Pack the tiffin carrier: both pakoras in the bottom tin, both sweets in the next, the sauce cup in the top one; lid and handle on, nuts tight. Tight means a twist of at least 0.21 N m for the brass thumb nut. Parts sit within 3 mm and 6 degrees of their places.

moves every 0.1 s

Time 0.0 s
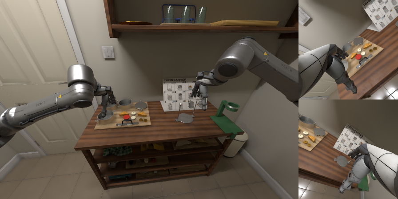C530 R562564358500600500505500600104t509490633i525612635m507613635r489613631e633547296 L447578362500600500495500400104t509510633i525388635m507387635r489387631e370562302 E503531

R500499499 L500499499
R500497499 L500497499
R500492499e499494501 L500492499e501494501
R500484499e499486501 L500484499e501486501
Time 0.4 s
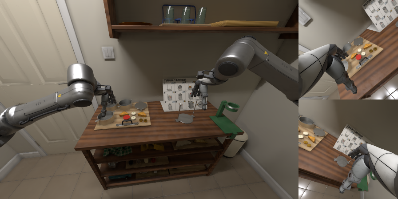C530 R562564358500600500505500600104t509490633i525612635m507613635r489613631e633547296 L447578362500600500495500400104t509510633i525388635m507387635r489387631e370563302 E503531

R500477498e499480501 L500477498e501480501
R500474498e499478502 L500474498e502478502
R500474499e499478502 L500474499e502478502
R500476499e499478501 L500476499e501478501
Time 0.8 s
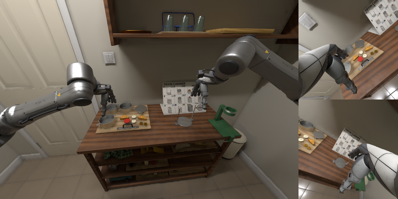C530 R562563358500600500505500600104t509490633i525612635m507613635r489613631e633547297 L447577362500600500495500400104t509510633i525388635m507387635r489387631e370563303 E503531

R500478499e499479501 L500478499e501479501
R500479499e499481501 L500479499e501480501
R500479499e499482501 L500479499e501482501
R500482499e499483501 L500481499e501484501
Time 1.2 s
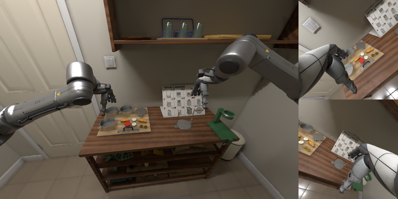C530 R562562358500600500505500600104t509490633i525612635m507613635r489613631e633546297 L447576362500600500495500400104t509510633i525388635m507387635r489387631e370562303 E503531

R500482499e499483501 L500482499e501484501
R500483498e499485501 L500483499e501484500
R500481498e499483501 L500482498e501482500
R500484499e500483500 L500484498e501483500
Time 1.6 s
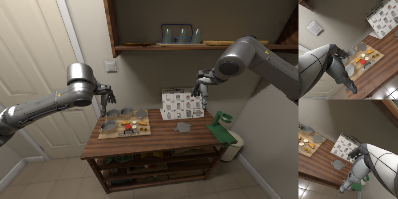C530 R562563358500600500504500600104t509490633i525612635m507613635r489613631e633547296 L447577362500600500495500400104t509510633i525388635m507387635r489387631e370563302 E503531

R500490499e500489500 L500489499e501490500
L500496499
hold
hold
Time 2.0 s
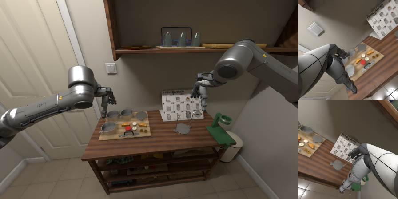C530 R562566358500600500505500600104t509490633i525612635m507613635r489613631e633547296 L447579362500600500495500400104t509510633i525388635m507387635r489387631e370563302 E503531

hold
hold
B502499499
B509496495
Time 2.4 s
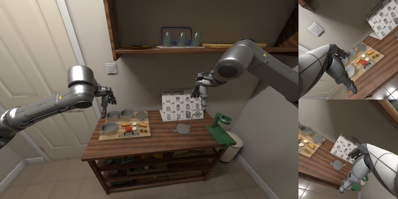C530 R562565358500600500505500600104t509490633i525612635m507613635r489613631e633547297 L447579362500600500495500400104t509510633i525388635m507387635r489387631e370563302 E503531

B518491490
B528486484
B536482479
B542479476
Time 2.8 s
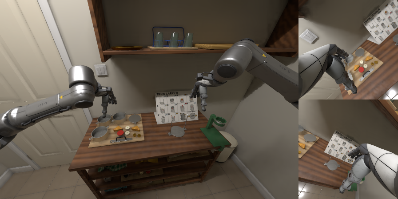C530 R562566359500600500505500600104t509490633i525612635m507613635r489613631e631548296 L447579363500600500495500400104t509510633i525388635m507387635r489387631e369563299 E503531

B547476473
B550475471
B550475471
B549475471
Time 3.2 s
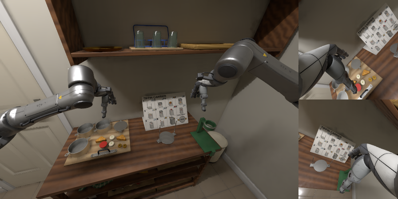C530 R562565358500600500505500600104t509490633i525612635m507613635r489613631e631547295 L447579362500600500495500400104t509510633i525388635m507387635r489387631e368563298 E503531

B546477474
B541479476
B533483480
B525487485
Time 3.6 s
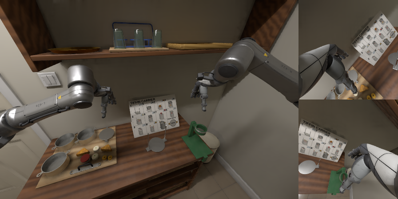C530 R562566358500600500505500600104t509490633i525612635m507613635r489613631e631547294 L446579361500600500495500400104t509510633i525388635m507387635r489387631e368563299 E503531

B516493491
hold
hold
hold
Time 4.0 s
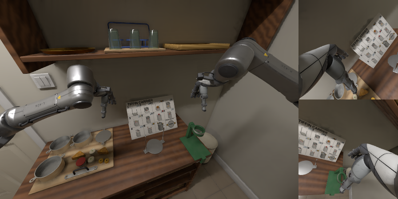C530 R562565358500600500504500600104t509490633i525612635m507613635r489613631e633547296 L446579362500600500496500400104t509510633i525388635m507387635r489387631e370563302 E503531

hold
hold
hold
hold
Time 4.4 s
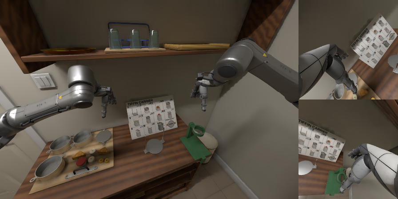C530 R562565358500600500505500600104t509490633i525612635m507613635r489613631e633547296 L447579362500600500495500400104t509510633i525388635m507387635r489387631e370563302 E503531

hold
hold
E510509
E535531
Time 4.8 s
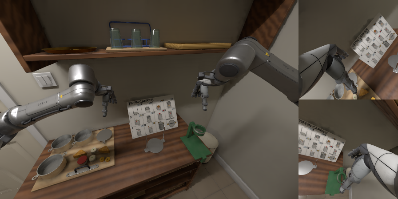C531 R564565357500600500506500600104t509490633i525612635m507613635r489613631e634547294 L449579363500600500494500400104t509510633i525388635m507387635r489387631e371562305 E504532

E564558
E582574
E578571
E554549
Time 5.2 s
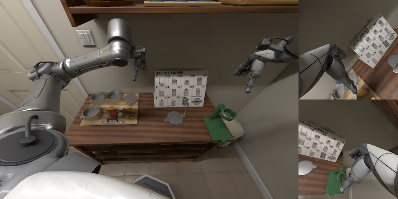C547 R601559335500600500537500593104t509490633i525612635m507613635r489613631e648541253 L493573376500600500463500407104t509510633i525388635m507387635r489387631e401557344 E522548

hold
hold
hold
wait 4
Li499500500m500507500r500502500
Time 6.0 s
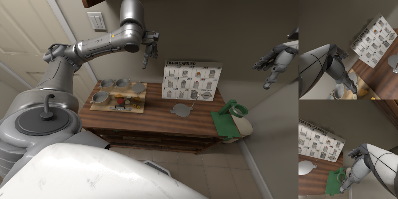C551 R607558329500600500542500591104t509490633i525612635m507613635r489613631e649540244 L502572377500600500458500409104t509510633i525388635m507387635r489387631e408556350 E525551

Li496500500m499528494r499521500
Li493500500m499554474r499555485
Li493500500m500555451r500563458
Lr501544444
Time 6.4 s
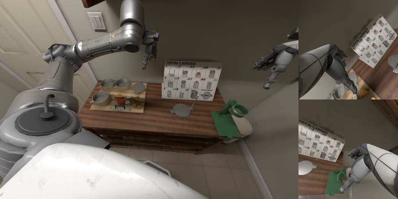C551 R607558329500600500542500591104t509490633i525612635m507613635r489613631e649540244 L502572377500600500458500409084t509510633i520388635m506432620r487428625e408556350 E525551

Lm501511473r502516457
Lm501502490
Lm500501495r501500494
hold
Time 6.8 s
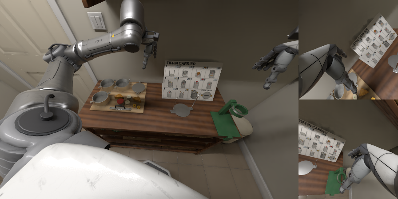C551 R607558329500600500542500591104t509490633i525612635m507613635r489613631e649540244 L502572377500600500458500409074t509510633i517388634m506453581r490457572e408556350 E525551

Lt500497501i499504501m500500499
R498500492500498500500 L494503499500498500500t501494501i500509502
R496500483500496500500 L486507500499496500500t502491500i500512501
R493499469500493500500 L474514501498492501500t502490500i500512500
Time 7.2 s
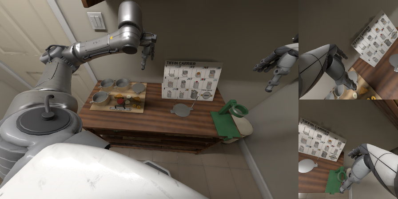C551 R606558324500600500539500592104t509490633i525612635m507613635r489613631e650540241 L498574377500600499461499408060t510502634i517399636m507453581r490457572e406556349 E525551

R490499455500490500500 L463520503498488501500t502490500i500510500
R489499449500488500500 L454526504498486501500t502490500i500510500
R489499448499488500500 L448529504497484501500t502490500i500510500
R491500457499489501500 L445531505496483501500t502490500i500511500
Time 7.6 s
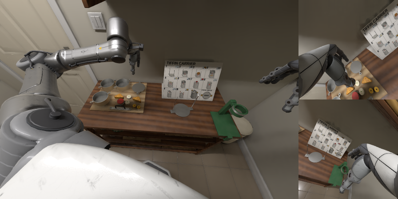C551 R602558304501600501523499597104t509490633i525612635m507613635r489613631e653539224 L478586379500600494482494402041t512490634i516412635m507453581r490457572e391557340 E525551

R494500470499492501500 L445531505496483501500t502489500i500511500
R497500484 L446531506497483501500t502490500i500511500
L446532506497483501500t502491500i500511500
L445532506497483501500t501493500i500505500
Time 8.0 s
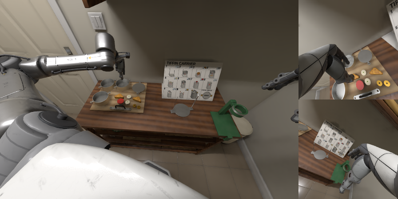C551 R601559299500600500518500598104t509490633i525612635m507613635r489613631e653538215 L456600382501599489507489401023t514478634i517425636m507453580r490457572e376554325 E525551

R499499499 L445531505497483500500t501493500i500504500
L445531504497483500500t499499500i500506499m500500499e481480474
R500499498e500502503 L445530504497482500500t500502500i500501500m500500499
Re501506503 L444530505497482500500t500499500i499500500m500499500
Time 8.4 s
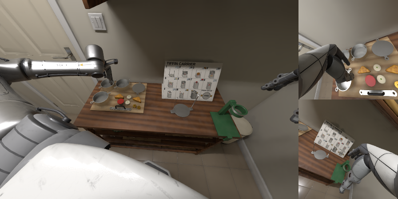C551 R601559299500600500518500598104t509490633i525612635m507613635r489613631e654538215 L432613384505599485532484407019t514476634i517429635m507453580r490457572e368546314 E525551

L445531505497483499500t500498500i500501500m500500501
L445530505497483499500t501487498i501512497m500500498r500500498
L445531504497483499500t500499500i499500500m500501500r499500500
L448529503498484499500t500499500i499496500
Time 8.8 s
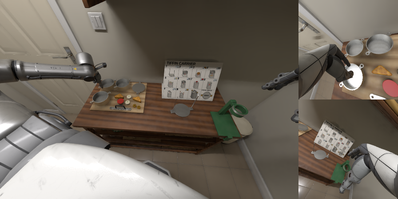C551 R601558299500600500518500598104t509490633i525612635m507613635r489613631e654539216 L410627386512598481553478418010t515469633i517433635m507453579r489457571e365541308 E525551

L453526503499485499500i499493501m500500501r500500501
L464519502499489499500
L476513501499492500500
L487507500
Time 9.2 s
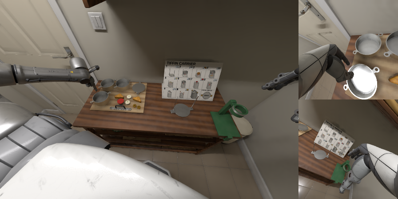C551 R601558299500600500518500598104t509490633i525612635m507613635r489613631e654539216 L397634387516597481564475427014t515471634i516428635m507453580r489457571e364543306 E525551

hold
hold
L501498498500500500500
hold
hold
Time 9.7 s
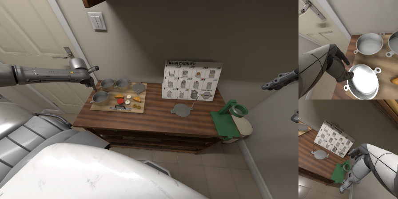C551 R601558299500600500518500598104t509490633i525612635m507613635r489613631e654539216 L395635387516597481564475428014t515471634i516428635m507453580r489457572e364543305 E525551

hold
hold
hold
R501499497 L501497498
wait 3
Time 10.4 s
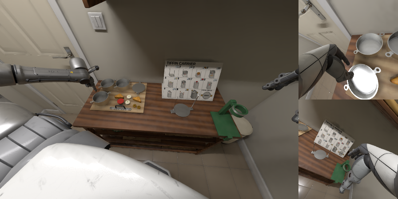C551 R601558298500600500518500598104t509490633i525612635m507613635r489613631e654538215 L396635387516597482564476428014t515471634i516428635m507453580r489457572e364543305 E525551

L499506503
L498514506
L497521507501501500500
L497524506
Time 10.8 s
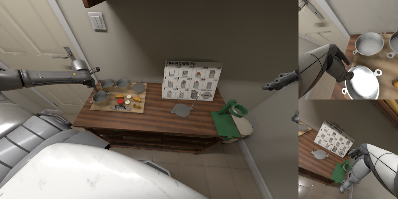C551 R601558298500600500518500598104t509490633i525612635m507613635r489613631e654538215 L395640390516597481564476427014t515471634i516428635m507453580r489457572e364550306 E525551

L498524504
L499522501
L500518500
L500514499
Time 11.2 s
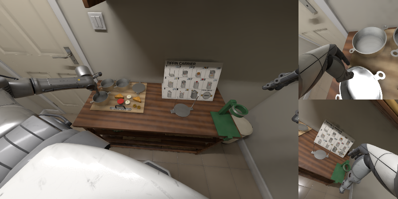C551 R601558298500600500518500598104t509490633i525612635m507613635r489613631e654538215 L394649391516597482564476427014t515471634i516428635m507453580r489457572e365560307 E525551

L501508499
hold
hold
L500499498
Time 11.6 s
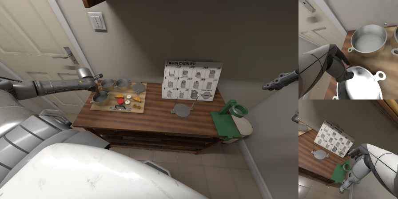C551 R601558298500600500518500598104t509490633i525612635m507613635r489613631e654538215 L394652391516597482564476427014t515471634i516428635m507453580r489457572e365563307 E525551

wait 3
Lt500497500i500502500
Lt500496500i500504500
hold
Lt500497500i500504500
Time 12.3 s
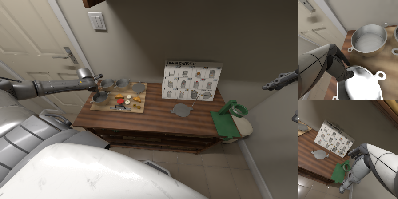C551 R601558298500600500518500598104t509490633i525612635m507613635r489613631e654538215 L394652391516597482564476427010t516468634i516431635m507453580r489457572e365562307 E525551

Lt500497500i500504500
Li500504500
Lt500497500i500504500
Lt500497500i500504500
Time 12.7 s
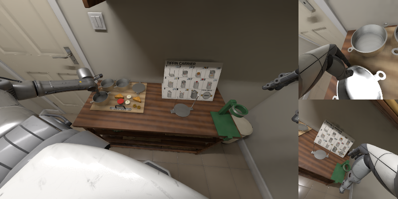C551 R601558298500600500518500598104t509490633i525612635m507613635r489613631e654538215 L394652391516597482564476427003t516464634i517436635m507453580r489457572e365562307 E525551

Lt500497500i500504500
Lt500497500i500504500
Lt500497500i500504500
Lt501497500i501505500
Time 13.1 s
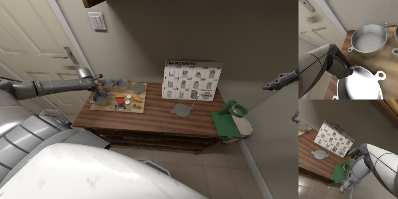C551 R601558298500600500518500598104t509490633i525612635m507613635r489613631e654538215 L394652391516597482564476427000t517461634i517441636m507453580r489457572e365562307 E525551

Lt501497501i501505500
Lt500500501i500503500
Lt501491497i502510496m500500499r500500499
Lt502480491i504520490m500500497r500500497
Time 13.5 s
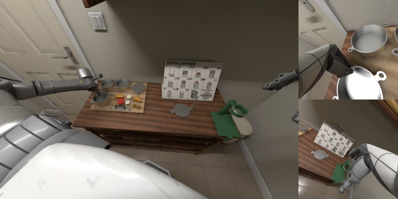C551 R601558298500600500518500598104t509490633i525612635m507613635r489613631e654538215 L394652391516597482564476427000t517459635i518445635m507453579r489457571e365562307 E525551

L500495499t503472487i505525486m500500496
L500489499t503473487i505524487r500500497e500488503
L502480499500501500500t503473488i505524488m500500497r500500497e499481502
L505471498500503500500t503473488m500500497r500500497
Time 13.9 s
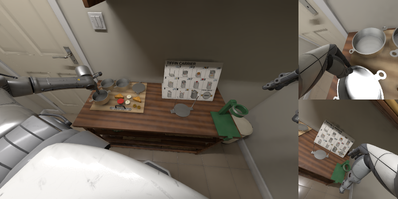C551 R601558298500600500518500598104t509490633i525612635m507613635r489613631e654538215 L395647391516597482563476426000t517458634i518445635m507453575r489457567e365558307 E525551

L518470496500509500500t503473488m500500497r500500497
L537475494500519500500t503473488m500500497r500500497
L551482491499526500500t503473488m500500497r500499497
L557485490499529500500t503473488m500500497r500499497
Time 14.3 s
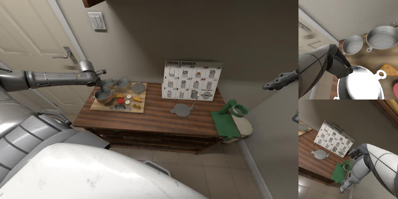C551 R601558298500600500518500598104t509490633i525612635m507613635r489613631e654538216 L411638389509597479539477411000t517458634i518445635m507453571r489456563e365551308 E525551

L559486490499530499500t503473488m500500497
L559487490500531499500t503473488m500499498r500499498
L559487490500531499500t503473488m500499498
L560487489499531499500t503473488m500499499r499498499
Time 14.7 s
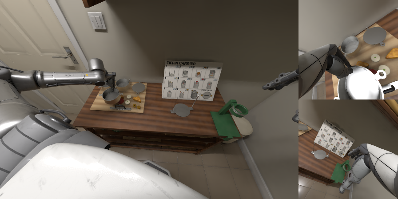C551 R601558298500600500518500598104t509490633i525612635m507613635r489613631e654538215 L432633385500597477503477403000t517458634i518445635m507452569r489455561e368556313 E525551

L560486489499531499500t503473488m500499499
L560487490499531499500t503473488
L559487490499530499500t503473488
L559486489500530499500t503473488
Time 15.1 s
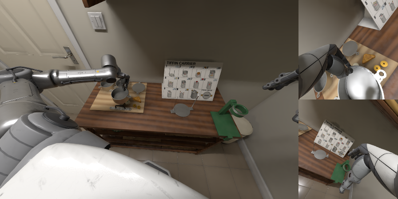C551 R601558298500600500518500598104t509490633i525612635m507613635r489613631e654538215 L459627381488597479455476414000t517458634i518445635m507451568r488453560e375564323 E525551

L559486488500531499500t503473488
L559487489500531499500t503473488
L559487489499530500500t503473488
L558486489499530500500t503473488
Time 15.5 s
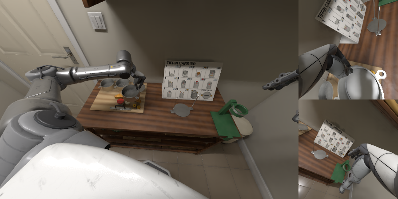C551 R601558298500600500518500598104t509490633i525612635m507613635r489613631e653538215 L484622377480597486422475442000t517458634i518445635m507451568r488453560e389571335 E525551

L558486489500530499500t503473488
L558486489500530499500t503473488
L558486488500530500500t504473487
L557486488500530500500t504472487
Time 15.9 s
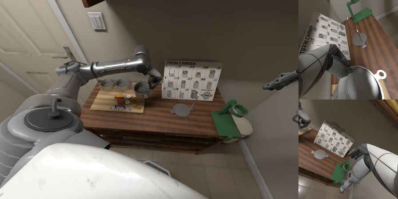C551 R601558298500600500518500598104t509490633i525612635m507613635r489613631e653538215 L508617373476597496405475482000t517458634i518445635m507451568r488453560e409573348 E525551

L557486488500530499500t504472487
L557487489499530499500t503473488
L557487489500530500500t504473488
L556486488500530500500t504473487
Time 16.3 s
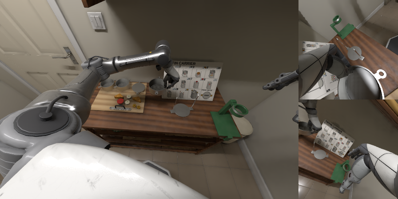C551 R601558298500600500518500598104t509490633i525612635m507613635r489613631e653538215 L533612368476597506406475525000t517458634i518445635m507451568r488453560e434572356 E525551

L556486488500530499500t504473487
L555487489500529499500t504472487
L553489489501529499500t504473488
L550491489501528500500t504473488
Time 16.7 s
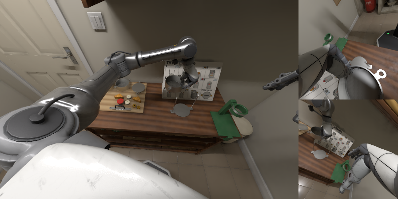C551 R601558298500600500518500598104t509490633i525612635m507613635r489613631e653538215 L556608364481597515426476562000t517458634i518445635m507451568r488453560e461567358 E525551

L547494490500526500500t504473487
L545495491500525499500t504473487
R498499499 L543497491501524499500t504473487
L543498491501523499500t504473487
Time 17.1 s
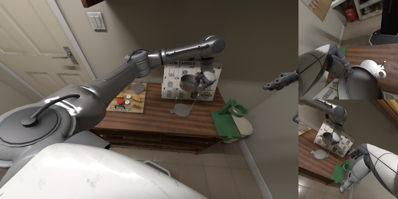C551 R601558298500600500518500598104t509490633i525612635m507613635r489613631e653538215 L576607361488597520453477585000t517458634i518445635m507451568r488453560e487562353 E525551

L541498492501523500500t504473487
L540497493502522499500t504473487
L533497493502518499500t504473487
L522498494501513499500t504473488
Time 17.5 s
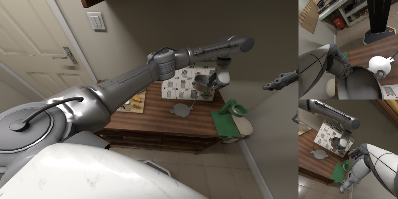C551 R600558298500600500518500598104t509490633i525612635m507613635r489613631e652538215 L591606359494597523477477595000t517458633i518445635m507451568r488453560e512554339 E525551

L511498497501508500500t504473488
L503498499t504473488
Lt504472487i505523488
Lt504472487
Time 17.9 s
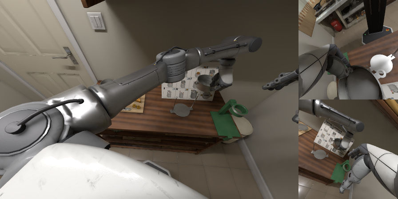C551 R600558298500600500518500598104t509490633i525612635m507613635r489613631e652538216 L595606359496597523484476596000t517458634i518445635m507451568r488453560e519551332 E525551

Lt504472487
Lt504472488
Lt504472488
Lt504472488
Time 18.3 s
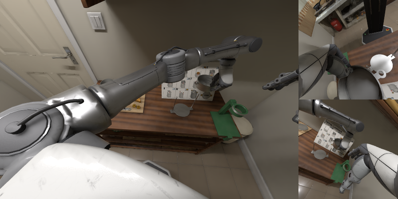C551 R600558298500600500518500598104t509490633i525612635m507613635r489613631e652538215 L595606359496597523484476596000t517458634i518445635m507451568r488453560e519551333 E525551

Lt504472487
Lt504472487
L496499498t504472487
L490499495t504472487
L483499491501501500500t504472487
